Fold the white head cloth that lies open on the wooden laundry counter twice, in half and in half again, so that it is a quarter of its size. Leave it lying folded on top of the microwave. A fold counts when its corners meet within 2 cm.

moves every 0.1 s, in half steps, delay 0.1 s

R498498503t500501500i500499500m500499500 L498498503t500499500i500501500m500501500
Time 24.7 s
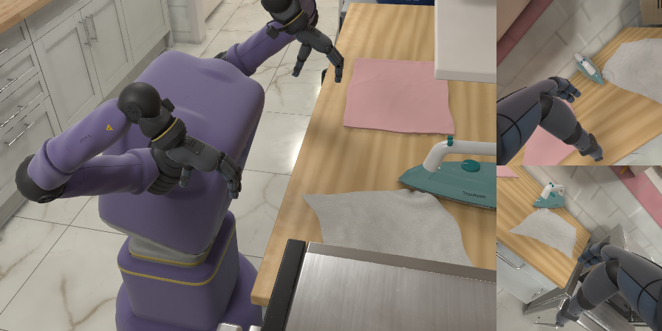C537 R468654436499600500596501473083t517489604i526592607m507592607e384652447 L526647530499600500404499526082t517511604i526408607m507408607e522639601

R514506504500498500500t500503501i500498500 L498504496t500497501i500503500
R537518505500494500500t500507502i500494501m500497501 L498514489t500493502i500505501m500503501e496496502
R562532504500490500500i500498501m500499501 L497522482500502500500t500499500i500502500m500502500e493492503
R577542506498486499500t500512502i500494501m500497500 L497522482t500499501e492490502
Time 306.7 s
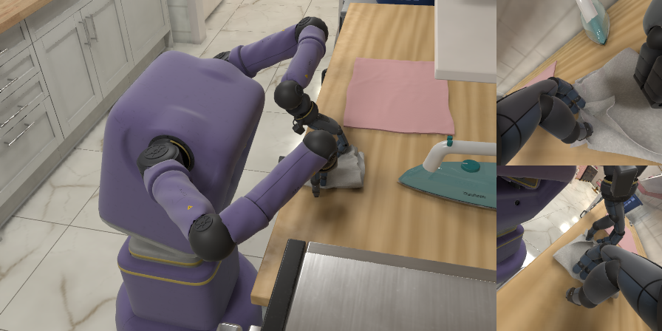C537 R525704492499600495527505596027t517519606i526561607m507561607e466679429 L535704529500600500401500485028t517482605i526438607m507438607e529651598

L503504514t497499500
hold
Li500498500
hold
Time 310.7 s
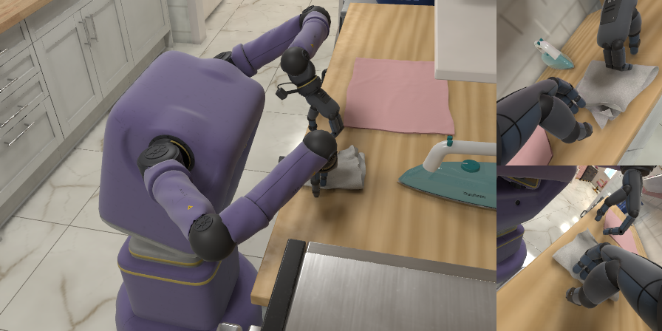C537 R525705492499600495527505596027t517518606i526561606m507561606e466679429 L530692533495600505418494557028t517482605i526438606m507438606e533650617

L480504502502552504500
L481502500502546504500
L484500499502536501500
L490500501502524501500
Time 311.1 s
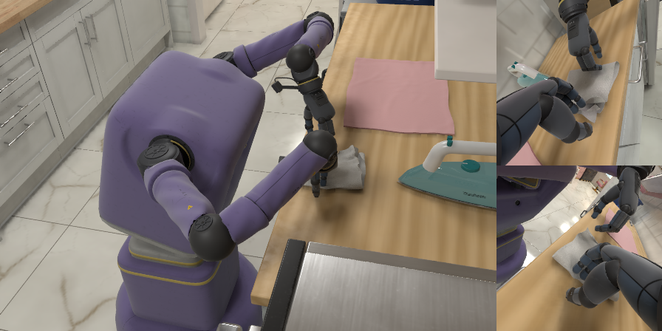C537 R525705492499600495527505596027t517518606i526561606m507561606e466679429 L526693533495600508445490583028t517482605i526438606m507438606e536656621

L494498501502512501500
L497498501500504500500
hold
L499498502
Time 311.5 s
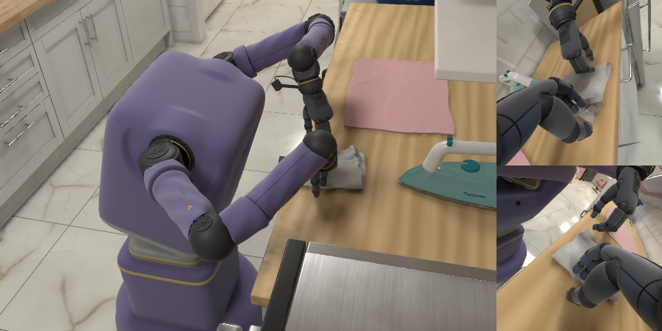C537 R525704492499600495527505596027t517518606i526561606m507561606e466679429 L525693533496599509452490587028t517482605i526438606m507438606e537658621

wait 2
Ri500502501 L500510500
L501522498
L503524495
L505518492
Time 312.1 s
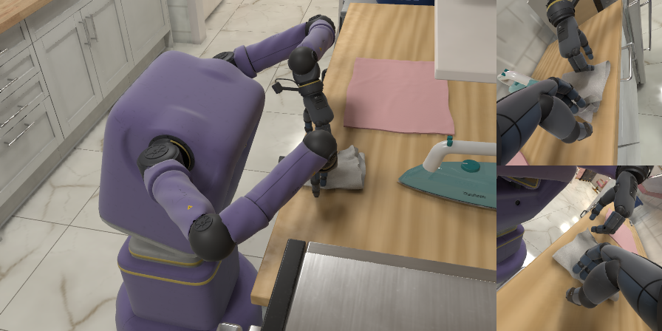C537 R525704492499600495527505596027t517518606i526561607m507561607e466679429 L526697532496599509452490587028t517482605i526438606m507438606e538660621

L508512491
L508508491
L503504495
hold
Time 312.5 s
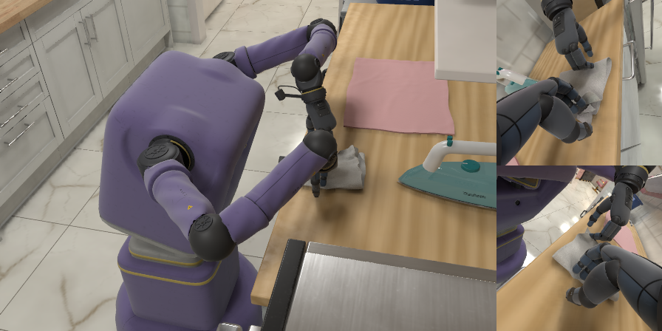C537 R525704492499600495527505596027t517518606i526561607m507561607e466679429 L528700530495599509452490587028t517482605i526438606m507438606e538662619

L499498502
hold
Rm500502501
hold
L499500502
L498506499
L499510497
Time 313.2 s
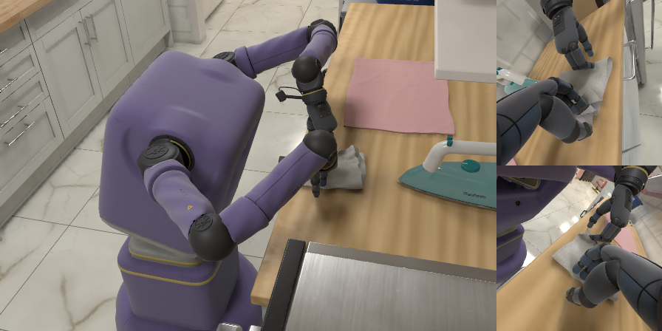C537 R525704492499600495527505596027t517518606i526561607m507561607e466679429 L528700530496599509452490587028t517482605i526438606m507438606e538662619

L498510499
L499508502e499500497
L499504502
L499500502
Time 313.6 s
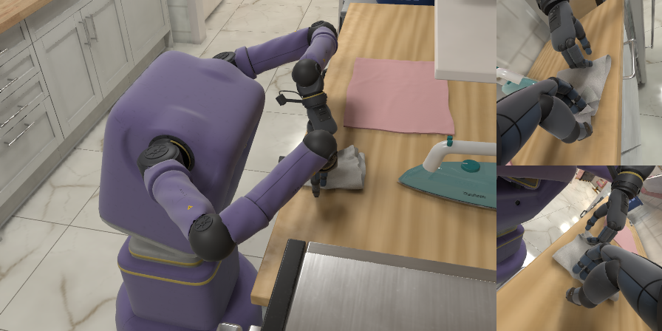C537 R525704492499600495527505596027t517518606i526561607m507561607e466679429 L528702529495599509452490587028t517482605i526438606m507438606e539663619

L499500502
hold
hold
hold
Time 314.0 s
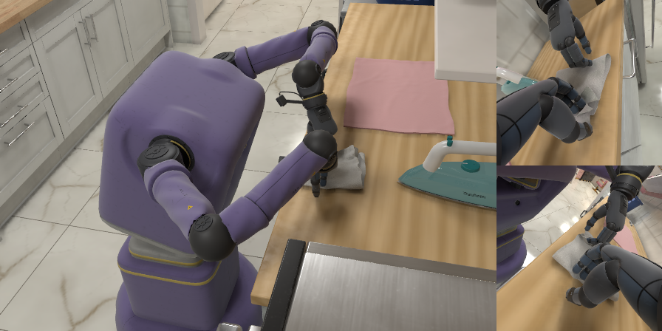C537 R525704492499600495527505596027t517518606i526561607m507561607e466679429 L528703529496599509452490587028t517482605i526438606m507438606e539662619

hold
L495498504
L493498507
Rm500502500 L492498509
L492498509
L492498509m500499500
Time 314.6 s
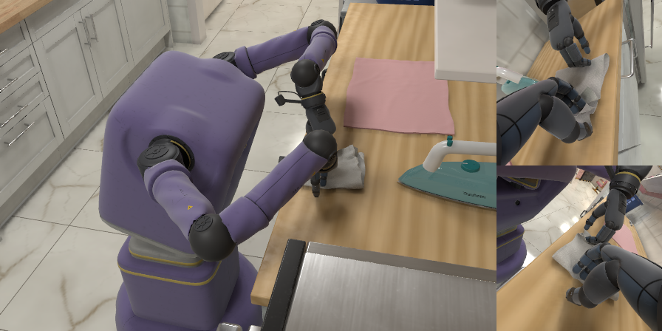C537 R525704492499600495527505596027t517518606i526561607m507561607e466679429 L527703531496599509452490587028t517482605i526438606m507438606e539662620

L494498510
L496498507
hold
hold
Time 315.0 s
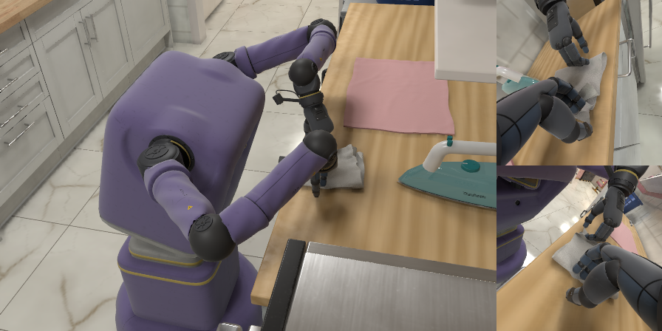C537 R525704492499600495527505596027t517518606i526561606m507561606e466679429 L526703532496599509452490587029t517482606i526437606m507437606e539662621

hold
L498498506m500501500
L498498511
L499498513
L498500515
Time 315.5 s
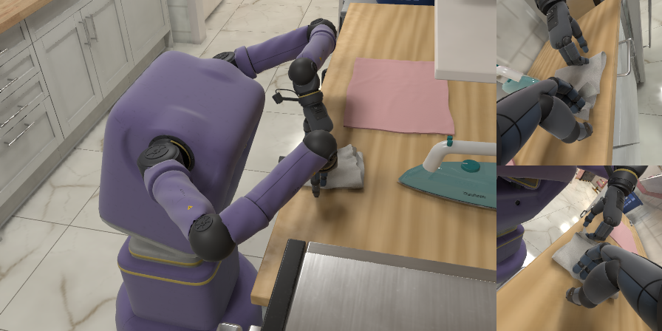C537 R525704492499600495527505596027t517518606i526561606m507561606e466679429 L526703533496599509452490587029t517482606i526437607m507437607e539662621

L499500516
L499500513
L499500509
hold
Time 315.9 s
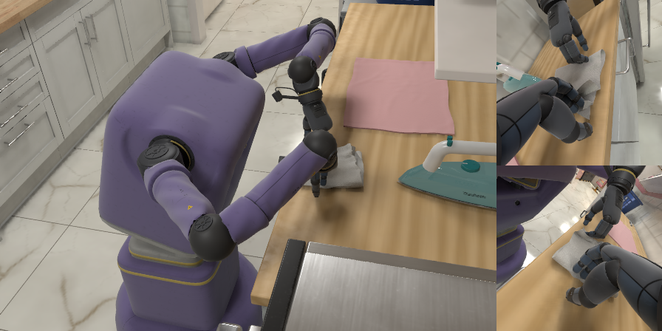C537 R525704492499600495527505596029t517518606i526563607m507563607e466679429 L526703535496600509452490587030t517482606i526436607m507436607e539663624

Lm500503500
Ri500499501m500499501 Li500503500
Ri500499500m500499500
L497498505i500504499m500504499
R498506499i500499500m500498500 L496496507m500504499
Ri500498500 L494496510
Rt500501500 L491496513i500504499m500502499
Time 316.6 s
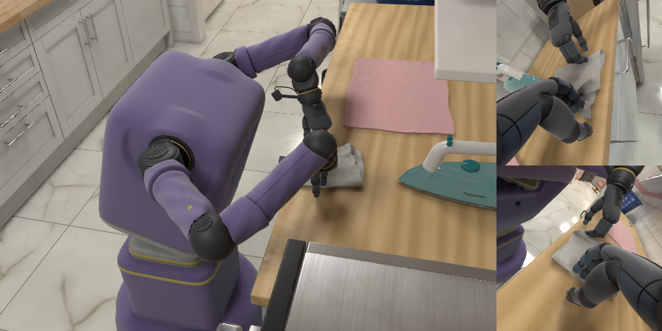C537 R525704492499600495527505596029t517518606i526563607m507563607e466679429 L525702536496600509452490587029t517482606i526437607m507437607e538662625

L490496515m500501500
Ri500497500m500497500 L491498513
L495498508
Li500505499
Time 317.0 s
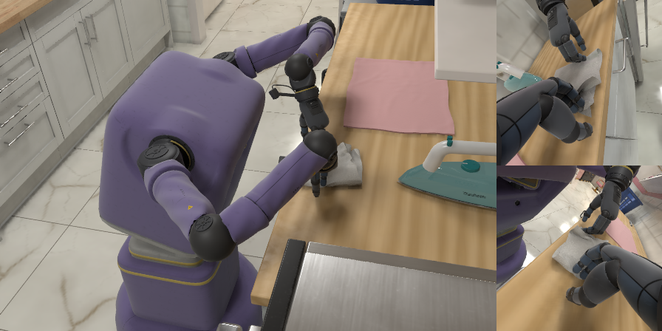C537 R525705492499600495527505596026t517519606i526561607m507561607e466679429 L524702538496600509452490587030t517482606i526437607m507437607e538662626

Rm500499500
L498498503i500505498
L499498502
L499496497
L500494493
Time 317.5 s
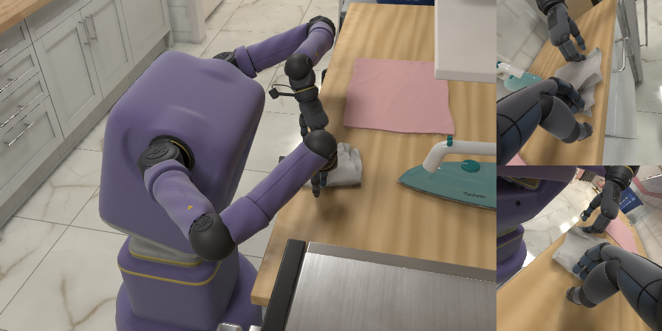C537 R525705492499600495527505596026t517519606i526561607m507561607e466679429 L524702538496599509452490587027t517482606i526439606m507439606e538662626

L500492493i500502499
L500488496i500499500
Rm500501500
Ri500501500
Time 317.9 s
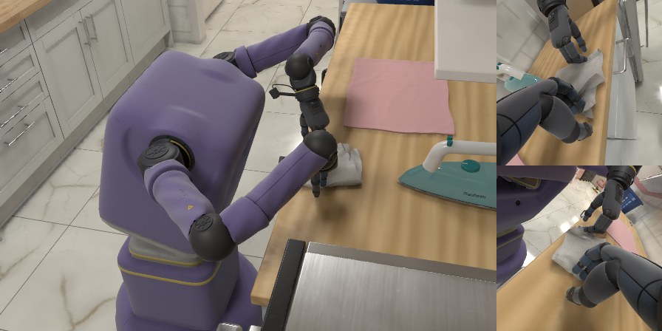C537 R525705492499600495527505596025t517519606i526560607m507560607e466679429 L524701537496599509452490587027t517482606i526439606m507439606e538661625

Li500499500m500499500
hold
Ri500501500m500501500 L498498499
L500500493
Rm500502500 L500502488
L499504490
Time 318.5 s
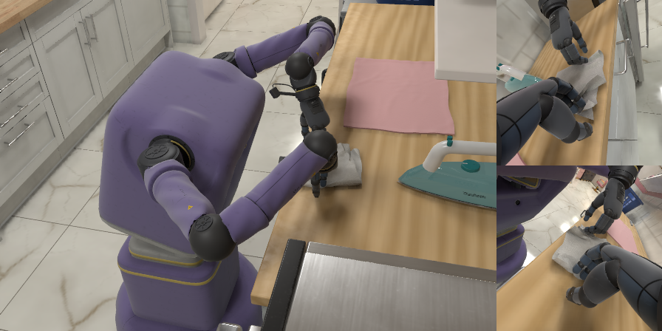C537 R525705492499600495527506596026t517519606i526561606m507561606e466679429 L524701536496599509452490587028t517482606i526438606m507438606e538662623

L498506496
Ri500501501 L497504505
L494500510
Rm500502501 L492496512
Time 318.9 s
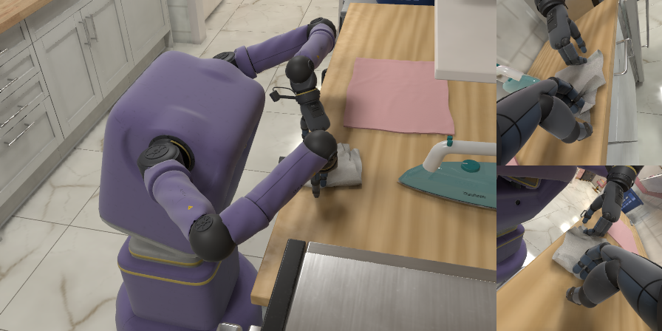C537 R525705492499600495527506596026t517519606i526561606m507561606e466679429 L524702535496599509452490587028t517482606i526438606m507438606e538662623

L492496512
hold
Ri500501501
hold
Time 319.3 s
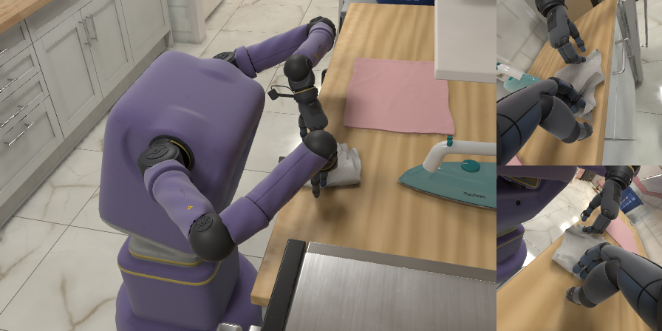C537 R525705492499600495527506596026t517519606i526561606m507561606e466679429 L523702537496599509452490587029t517482606i526437606m507437606e538662625

hold
hold
Rm500502501 L498486499499502497500t500502500i500498500m500498500
L498476499499508494500t500506500i500494500m500494500
L495480504498516489500t500511500i500489500m500489500
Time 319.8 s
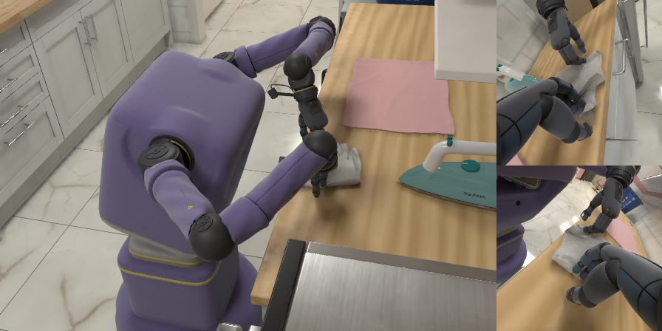C537 R525705492499600495527505596026t517519606i526561607m507561607e466679429 L523700536498600509454491589032t517484606i526435606m507435606e538661625

L491490511497522482500t500505500i500495500m500495500e498496515
L487494513498524480500t500514500i500487500m500487500e498496515
L487496513497524482500t500505500i500496500m500496500e499502516
Ri500502501 L491504511497520486500t500514500i500487500m500487500e501506517
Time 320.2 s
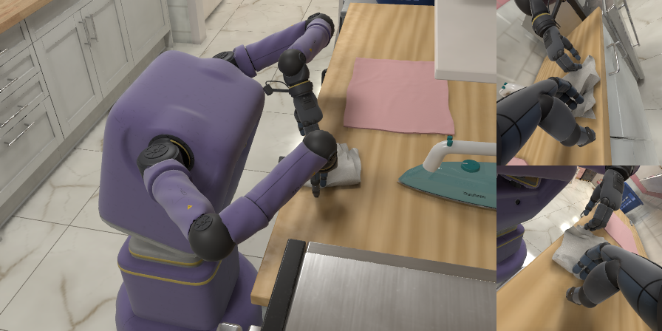C537 R525705492499600495527505596026t517519606i526561607m507561607e466679429 L521699539513599506470498595056t516496606i526424607m507424607e537660628

L493508507499512490500i500491500m500491500e503510507
L496506502e504510500
L497502501500502500500e500502500
Le501502503
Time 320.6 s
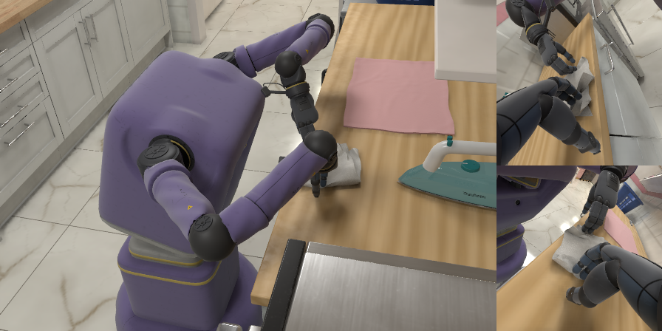C537 R525705492499600495527505596026t517519606i526561607m507561607e466679429 L521700539517598505475500597074t516505606i526415607m507415607e538661629

hold
L499500502
L500504500
L500510500
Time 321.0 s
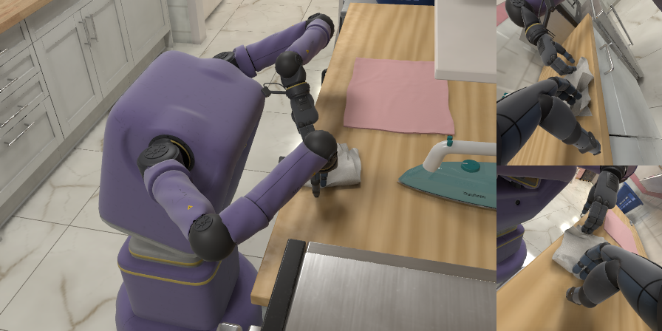C537 R525705492499600495527505596026t517519606i526561607m507561607e466679429 L521701539517598505475500597074t516505606i526415607m507415607e538661629

Ri500502500 L500512500
Rm500502500 L497508501
L497502505
L496500510
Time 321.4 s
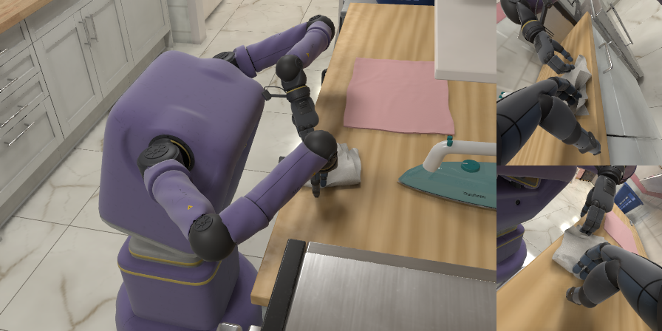C537 R525705492499600495527505596027t517519606i526561606m507561606e466679429 L521703539517598505475500597074t516505606i526415607m507415607e538662629

L497498512
L497498512
L497498512
Rm500502501 L497498512
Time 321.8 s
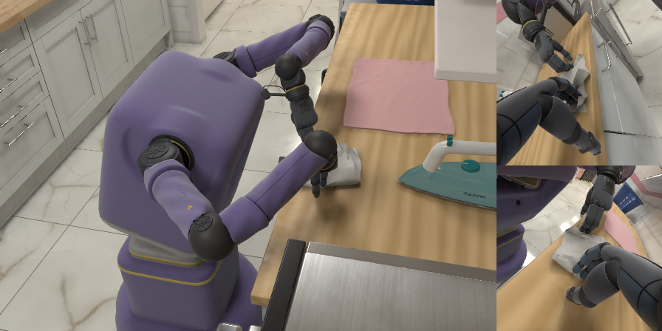C537 R525705492499600495527506596026t517519606i526561606m507561606e466679429 L521703541517598505475500597074t516505606i526415607m507415607e538663631

hold
Ri500502501 L498498503
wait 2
L497496508
L495496511
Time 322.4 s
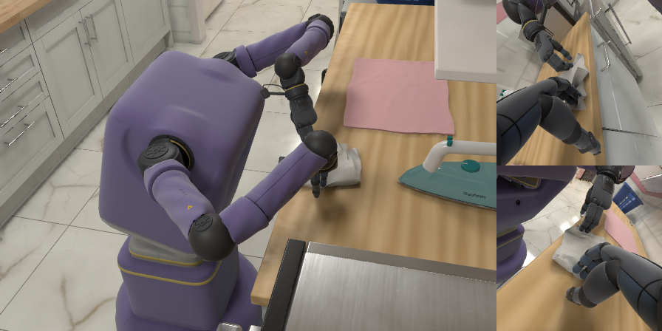C537 R525705492499600495527506596027t517519606i526561606m507561606e466679429 L520703543517598505475500597074t516505606i526415607m507415607e538663632

L496496514
L495496516
L495498516
L494498513
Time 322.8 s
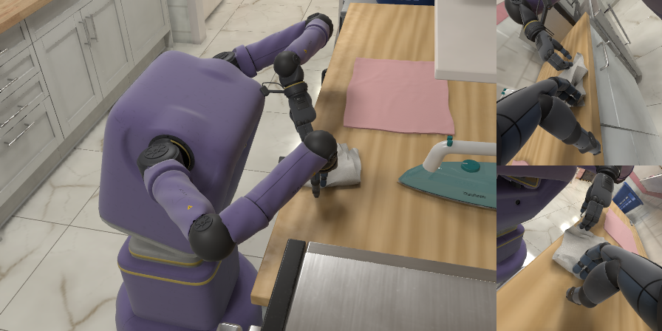C537 R525705492499600495527506596026t517519606i526561606m507561606e466679429 L520703545517598505475500597074t516505606i526415607m507415607e537663634

L496498510
hold
hold
Rm500502501
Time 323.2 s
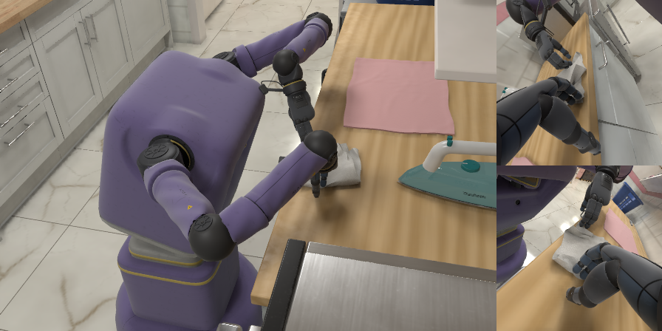C537 R525705492499600495527506596026t517519606i526561606m507561606e466679429 L519703547517598505475500597074t516505606i526415607m507415607e537663636

hold
L498504499
L498508499
L500508500
L499506502
L499504502
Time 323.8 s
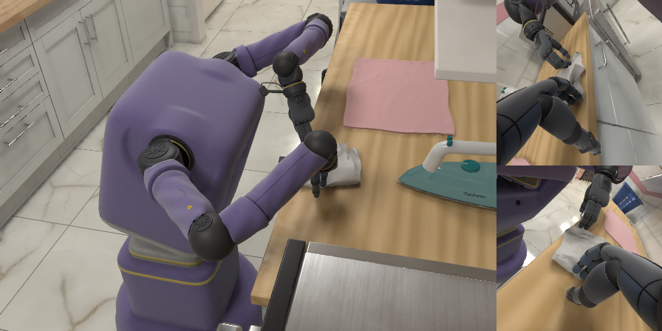C537 R525705492499600495527506596027t517519606i526561607m507561607e466679429 L519704547517598504475500597075t516505606i526415607m507415607e538664636

hold
hold
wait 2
L499484502
L502470501502498501500t500496500i500504500m500504500
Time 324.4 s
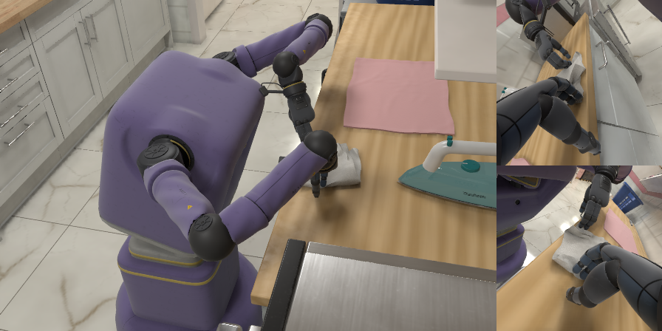C537 R525705492499600495527505596026t517519606i526561607m507561607e466679429 L519703547517598504475500597075t516505606i526415607m507415607e537663636

L507460497501492503500t500493501i500506500m500503500
L512458496498486506500t500497500i500504500m500504500
L520458491496478510500t500492500i500505500m500505500
L525462490494474513500t500491499i500511500m500511500
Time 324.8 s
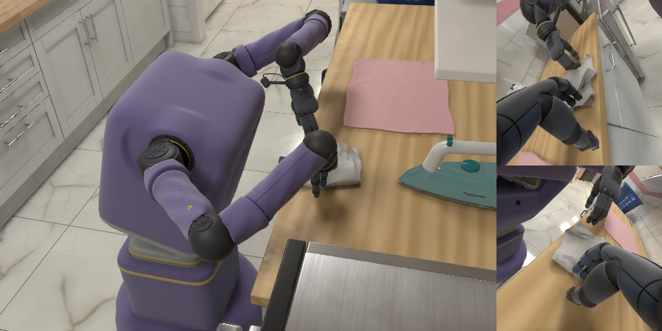C537 R525705492499600495527505596026t517519606i526561607m507561607e466679429 L521696546513599504468500595066t517500606i526419607m507419607e536661636

L525464490494472513500t500491499i500512500m500512500
L525464490495472511500t500491500i500512500m500512500
L523468491495476511500t500494500m500507500
L518474495495482508500t500492500i500506499m500503500
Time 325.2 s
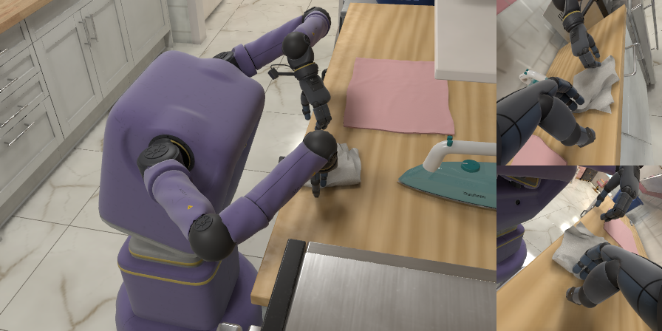C537 R525705492499600495527505596026t517519606i526561607m507561607e466679429 L528688543502600502447499585040t517488606i526433607m507433607e535657633

L508484498498490503500t500498500i500504500m500504500
Lt500497500
Lt500497500i500503500
Lt501484497i500510497m500505499
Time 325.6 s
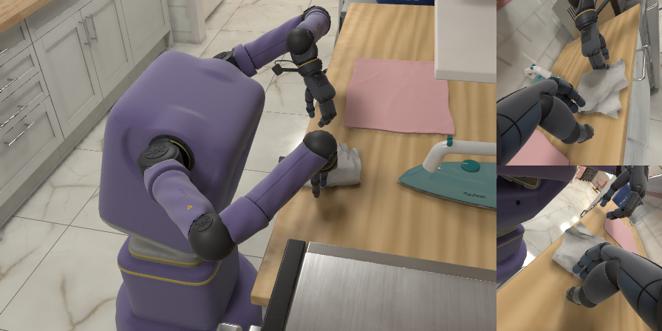C537 R525705492499600495527505596026t517519606i526561607m507561607e466679429 L529686542500600501444499583033t517485606i526436607m507436607e535657633

L499500502499500497500t500496499i500503499m500502499
L501502498496498483500t500502500i500499500m500499500e496492502
L503504495493496467500
L505506492490496456500
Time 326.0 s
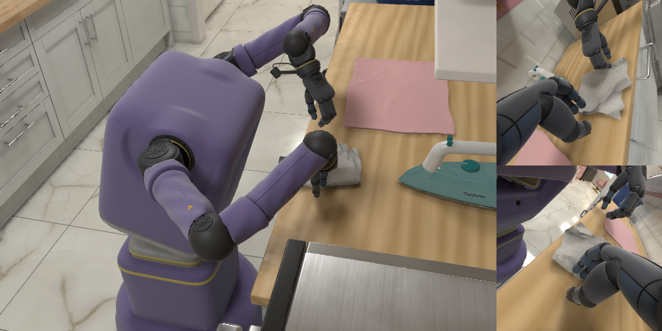C537 R525705492499600495527505596026t517519606i526561607m507561607e466679429 L530686542509600499443505582025t517480605i526439606m507439606e535656633

L508508491488496452500
L506510490487496449500
L506512490489496450500
L506518490489492450500e501494461
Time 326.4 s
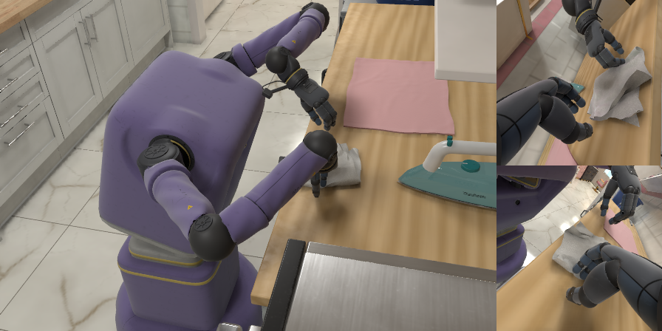C537 R525705492499600495527506596026t517519606i526561607m507561607e466679429 L533689539548587491449536578030t517483605i526437606m507437606e534653629

L505524489489490450500
L503530488489488450500
L503532488487486454500
L502528489489488462500e499514423
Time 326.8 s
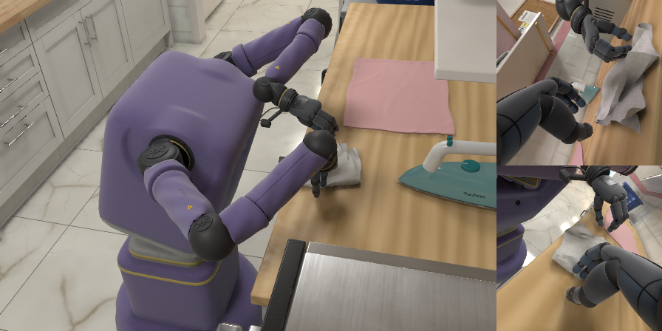C537 R525705492499600495527506596026t517519606i526561607m507561607e466679429 L535694537574567490458557571030t517483605i526437606m507437606e534653619

L501520491494490472500
L500508496495494485500
hold
hold
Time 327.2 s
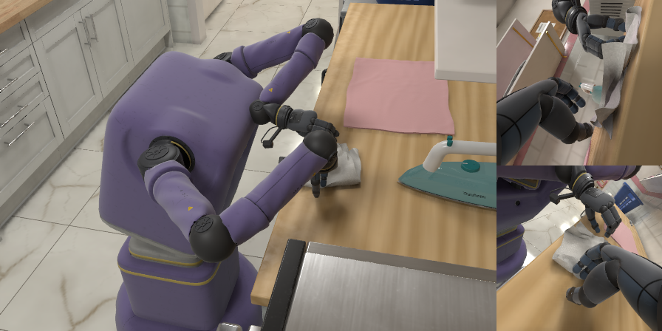C537 R525705492499600495527505596027t517519606i526561607m507561607e466679429 L536697535585553492464567565030t517483605i526437606m507437606e534655605

hold
L499500502499500494500
L501502503497500486500
L499502502497500486500
L499500502496500491500
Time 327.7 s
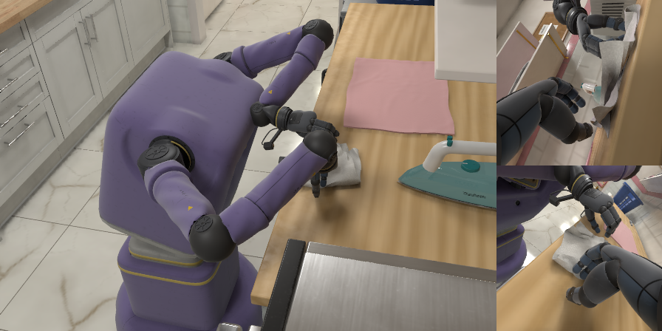C537 R525705492499600495527505596027t517519606i526561607m507561607e466679429 L536698535587549491468570564030t517483605i526437606m507437606e534655604

hold
hold
Ri500501500
hold
R497500501 L496496502502500501500t500501500i500498500m500498500
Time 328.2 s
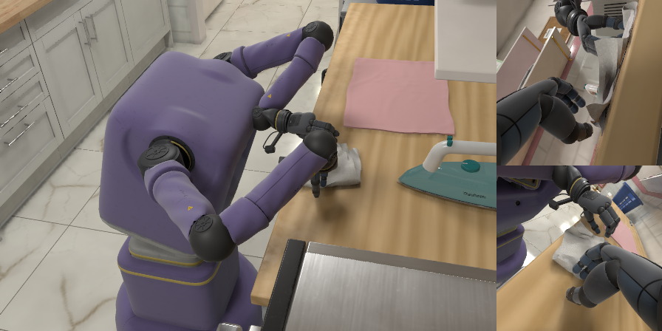C537 R525705492499600495527505596027t517519606i526561607m507561607e466679429 L536698535589545490471572563030t517483605i526437606m507437606e534656603

R497482493 L494488501506506513500
R496460481500502500500t500499500i500502500m500502500 L491480499509512527500t500503500i500497500m500497500e503482554
R491450454503504499500i500501500m500501500 L490472501512516536500t500502500
R490454427504506498500t500498500 L487468499515520540500t500503500i500497500m500497500
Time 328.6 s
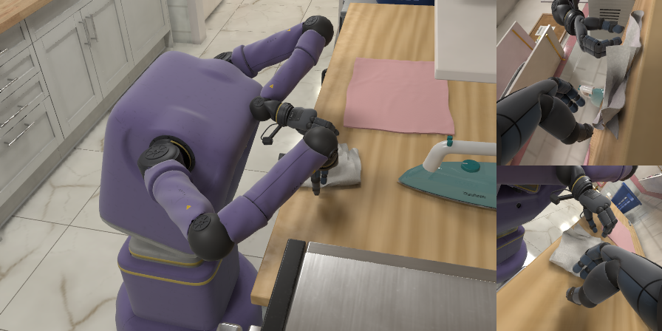C537 R524699489498600495528505596028t517519606i526563607m507563607e465678429 L535696534581557488465564569034t517484605i526435606m507435606e534654608

R490462415506506499500 L488470497515522540500
R491464418504506500500 L489470498514520542500t500504500i500497500m500497500
R491470435503504499500 L489468498515520543500t500503500e493492555
R492476457501502498500e486494496 L487472494515520543500i500498500m500498500e494494539
